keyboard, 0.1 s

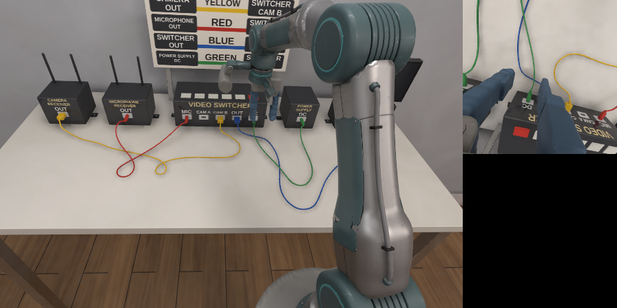R 105 521 747, 0 100 1, -100 0 -4, 46. Base. Camera 637, 4 68 73, 100 -5 0

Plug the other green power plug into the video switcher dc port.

> d1 r8 s10 z9
